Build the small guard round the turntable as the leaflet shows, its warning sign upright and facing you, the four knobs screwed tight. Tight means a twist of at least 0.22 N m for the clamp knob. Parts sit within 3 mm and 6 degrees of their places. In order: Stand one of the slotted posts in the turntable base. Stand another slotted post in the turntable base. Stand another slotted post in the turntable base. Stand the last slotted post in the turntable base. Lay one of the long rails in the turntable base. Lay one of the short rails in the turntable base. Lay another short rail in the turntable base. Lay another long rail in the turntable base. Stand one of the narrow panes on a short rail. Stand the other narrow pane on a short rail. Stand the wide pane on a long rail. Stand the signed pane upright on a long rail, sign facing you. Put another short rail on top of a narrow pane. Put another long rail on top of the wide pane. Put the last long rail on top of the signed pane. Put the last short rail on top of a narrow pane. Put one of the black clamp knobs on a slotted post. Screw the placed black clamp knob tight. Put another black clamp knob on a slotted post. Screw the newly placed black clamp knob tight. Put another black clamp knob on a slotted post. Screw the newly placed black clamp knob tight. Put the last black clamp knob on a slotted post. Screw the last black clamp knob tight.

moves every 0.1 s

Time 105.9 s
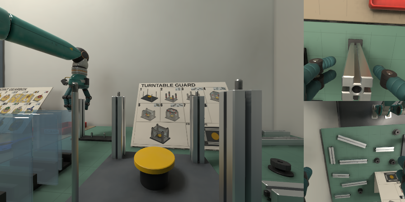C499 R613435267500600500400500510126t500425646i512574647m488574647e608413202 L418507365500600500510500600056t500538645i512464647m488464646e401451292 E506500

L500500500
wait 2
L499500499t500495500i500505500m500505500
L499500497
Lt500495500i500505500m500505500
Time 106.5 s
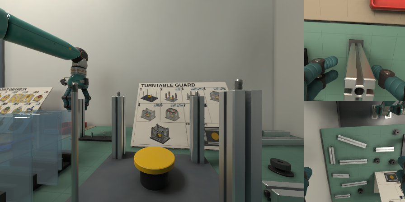C499 R613435267500600500400500510126t500425646i512574647m488574647e608413202 L418507364500600500510500600049t500534645i512468647m488468646e400451292 E506500

Lt500495500i500505500m500505500
Lt500495500i500505500m500505500
Lt500495500i500505500m500505500
Lt500495500i500505500m500505500
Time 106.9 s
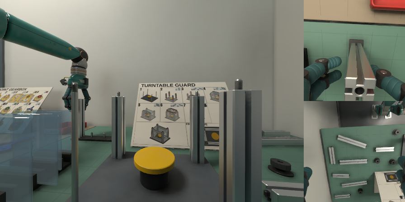C499 R613435267500600500400500510126t500425646i512574647m488574647e608413202 L418507364500600500510500600038t500528645i512473647m488473646e400451292 E506500

Lt500495500i500505500m500505500
Lt500495500i500505500m500505500
Lt500495500i500505500m500505500
L500496500t500495500i500505500m500505500
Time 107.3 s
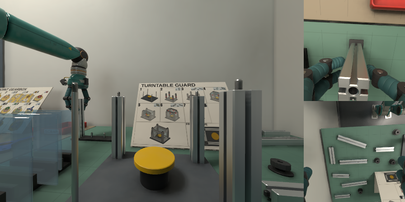C499 R613435267500600500400500510126t500425646i512574647m488574647e608413202 L418507364500600500510500600028t500523645i512478647m488478647e400451292 E506500

L499491500t500501500i500505500m500501500
L499484500t500495498i500504498m500504498
L500479500t500484494i500511496m500512496
L500473499t500474489i500516493m500518493
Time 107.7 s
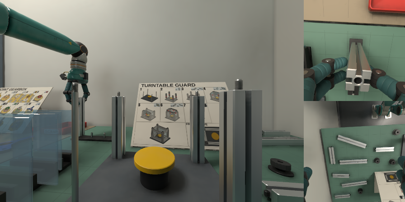C500 R611439267500600500400500510126t500425646i512574647m488574647e606417202 L416503364500600500510500599019t500519644i512483646m488482645e399453292 E506500

L501469498t500475489i500518493m500519493
L503465495i500518493m500519493e507483497
L506463491e505481495
L510463484i500518493
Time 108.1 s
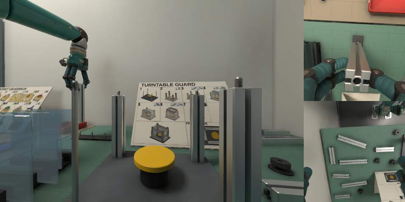C499 R613434267500600500400500510126t500425646i512574647m488574647e607413202 L420483361500600500510500600017t500517644i512484645m488483645e403442290 E506500

L514465479
L516470475
L516469474
L516470473
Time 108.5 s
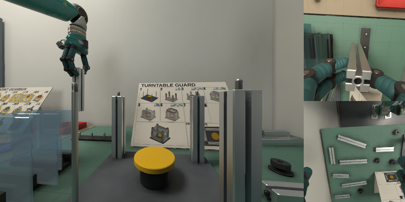C499 R613435267500600500400500510126t500425646i512574647m488574647e608413202 L426470350500600500510500600016t500517644i512484645m488484645e400436285 E506500

L517470473500500500500
L518471473
L518473473
L519478471
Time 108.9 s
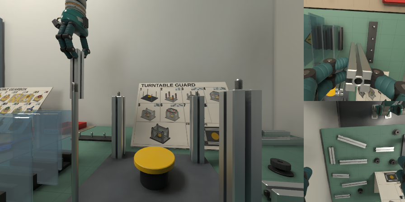C499 R613435267500600500400500510126t500425646i512574647m488574647e608413202 L434458338500600501510499600016t500518644i512484645m488484645e399430280 E506500

L521484469e496489488
L522491468
L523495467
L525498467
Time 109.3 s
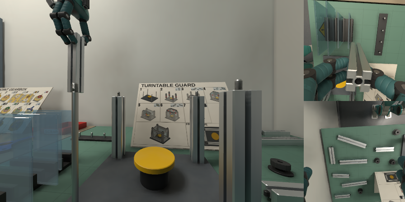C499 R613435267500600500400500510126t500425646i512574647m488574647e608413202 L444455324500600501510499600016t500518644i512485645m488484645e396427275 E506500

L526499467
L526499466
L525499465
L524499465
